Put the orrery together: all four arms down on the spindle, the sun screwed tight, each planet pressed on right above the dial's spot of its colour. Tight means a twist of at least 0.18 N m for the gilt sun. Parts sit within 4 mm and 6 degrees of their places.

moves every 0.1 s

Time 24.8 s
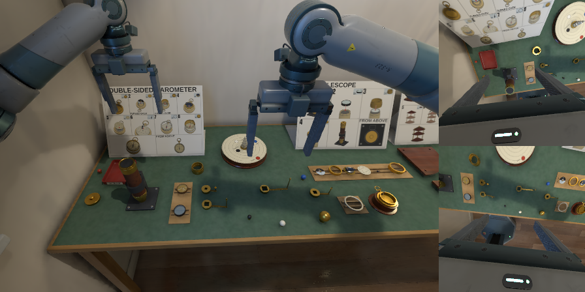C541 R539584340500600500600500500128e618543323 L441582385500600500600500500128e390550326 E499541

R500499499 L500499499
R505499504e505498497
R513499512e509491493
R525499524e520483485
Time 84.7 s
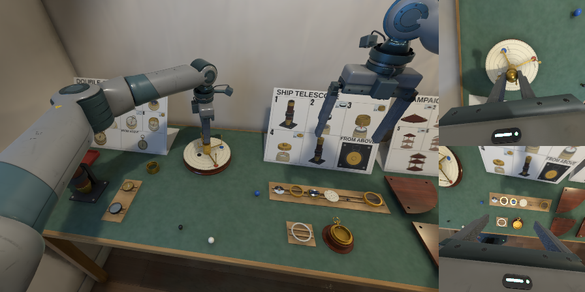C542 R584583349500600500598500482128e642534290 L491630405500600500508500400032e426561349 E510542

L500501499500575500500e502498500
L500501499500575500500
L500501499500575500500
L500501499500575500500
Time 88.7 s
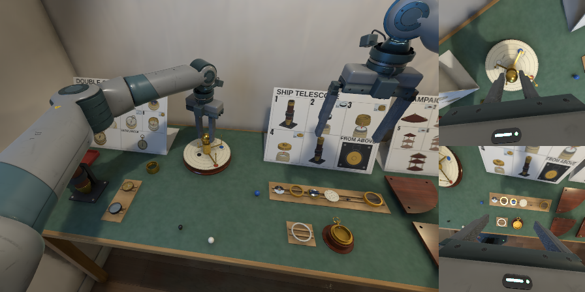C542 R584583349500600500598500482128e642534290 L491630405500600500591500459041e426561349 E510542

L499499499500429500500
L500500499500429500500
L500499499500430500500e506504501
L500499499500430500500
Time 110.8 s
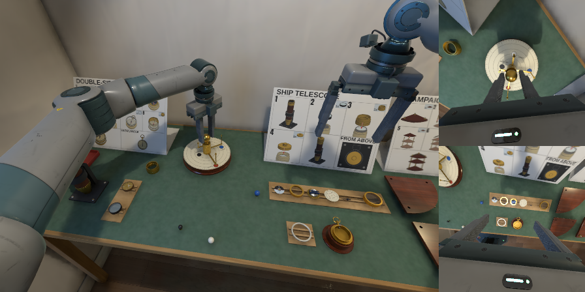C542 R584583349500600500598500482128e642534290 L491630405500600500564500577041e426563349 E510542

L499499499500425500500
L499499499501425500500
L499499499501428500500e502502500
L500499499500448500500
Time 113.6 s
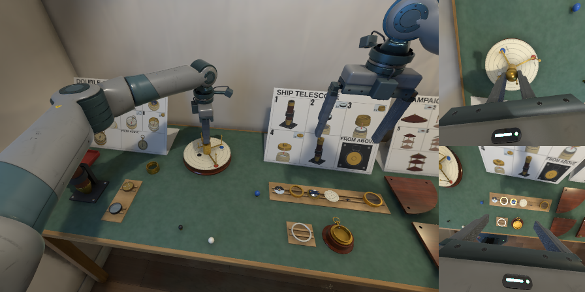C542 R584583349500600500598500482128e642534290 L490631405499600500503500400032e426560349 E510542

L501498499500576499500
L501498499500576500500e504498501
L501498499500576500500
L501498499500576500500
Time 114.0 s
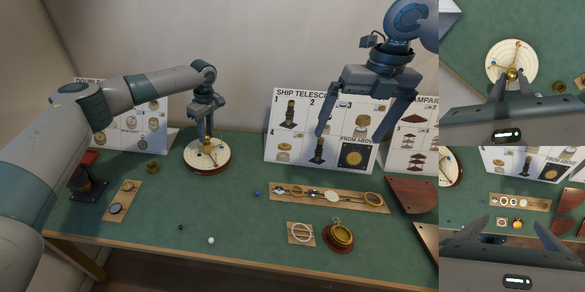C542 R584583349500600500598500482128e642534289 L490631405500600500435500424032e426560349 E510542

L501498499500575500500
L501498499499575500500e505499500
L501498498499576500500
L500498498500576500500
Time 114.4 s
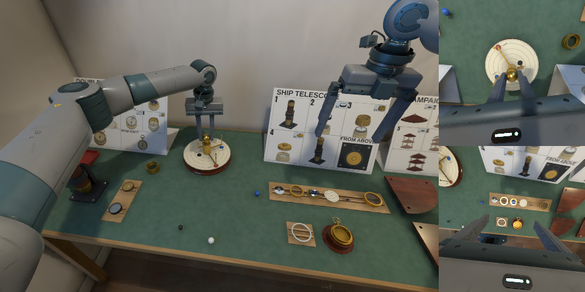C542 R584583349500600500598500482128e642534289 L491631405500600500400500507032e426560349 E510542

L500498498500572500500e504497501
L500498498500553500500
L500498498500531500500
hold
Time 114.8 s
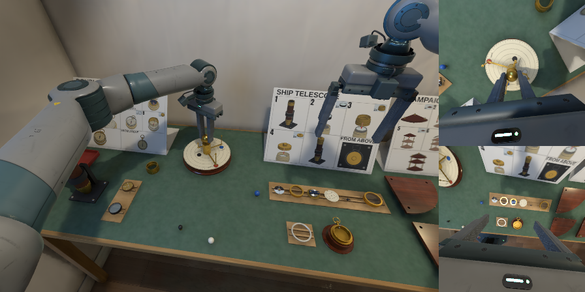C542 R584583349500600500598500482128e642534289 L491631405500600500423500564032e426559349 E510542

L500498499
hold
hold
hold
L500498499500501500514
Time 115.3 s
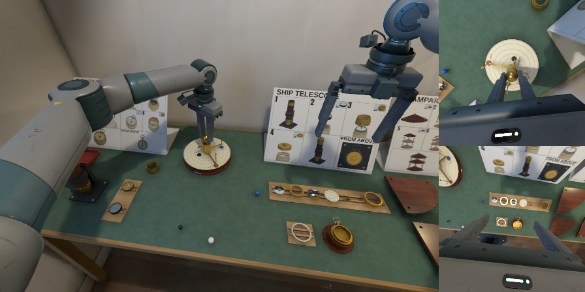C542 R584583349500600500598500482128e642534289 L491631405500600500426500567032e426558349 E510542

L500498499500501500512
hold
hold
L499494499
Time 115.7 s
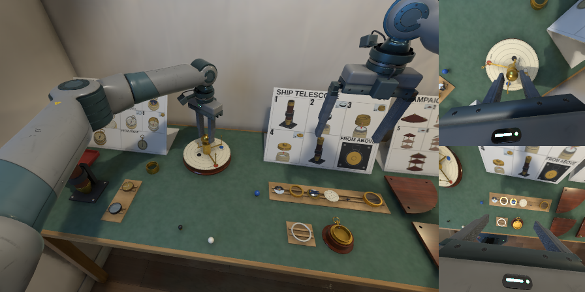C542 R584583349500600500598500482128e642534290 L491630405500600500427500568044e426558349 E510542

L499483498
L498469495500498500500
L497457488500495500500
L494456475500489500484
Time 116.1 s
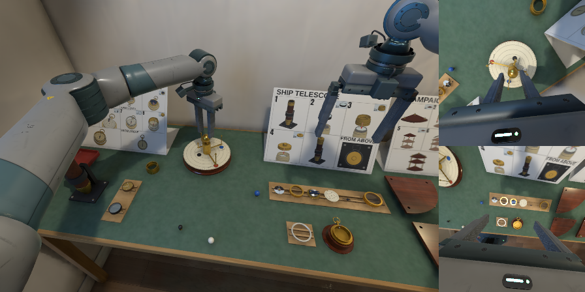C542 R584583349500600500598500482128e642534289 L491623404500600500425500567044e425555349 E510542

L491463458500482500500
L487474444500476500500e461488490
L485484435500471500500e456492487
L483491430499469500500e457496486
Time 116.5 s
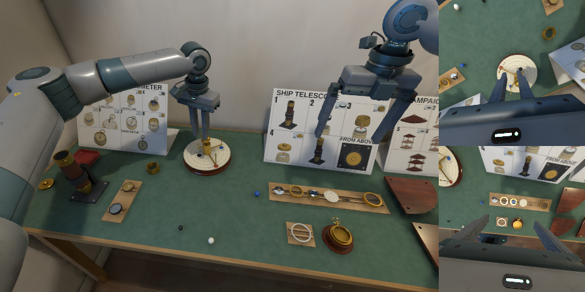C542 R584584349500600500598500482128e642535290 L487613387500600501410499544028e413551346 E510542

L483497428499468500500e461500486
L483500428499467500500e465500486
L483502428499467500500
L484505427499467500500
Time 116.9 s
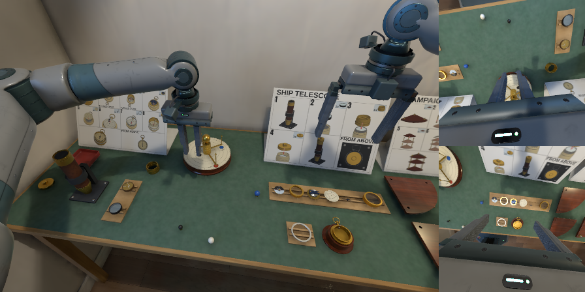C542 R584583349500600500598500482128e642534290 L481613364500600502400500509028e400549342 E510542

L484508427498468500500
L484512428498468500500
L484515429498468500500
L485522433499470500500e483510491
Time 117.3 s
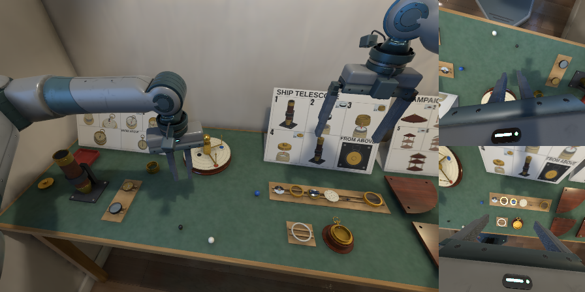C542 R584583349500600500598500482128e642534290 L476616342500600501403500474028e392551338 E510542

L486530439499473500500
L489540450499479500500
L492547464498485500500
L496546478499491500500
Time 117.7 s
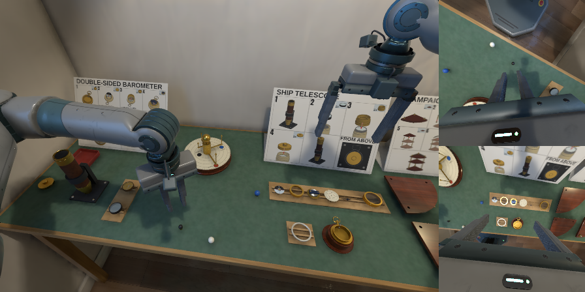C542 R584583349500600500598500482128e642534290 L473629328500600501412500453028e389557336 E510542

L498539489
L499527495
hold
hold
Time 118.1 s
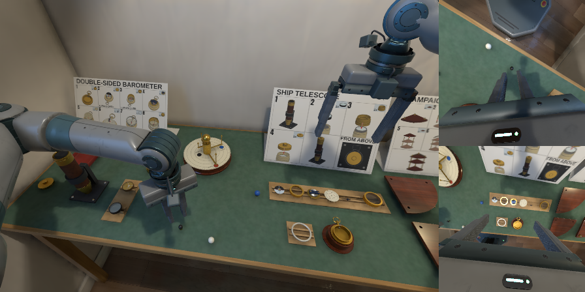C542 R584583349500600500598500482128e642534290 L472638326499600500413500451028e389565335 E510542

L500501499500500499500
hold
hold
L499507499500500500500
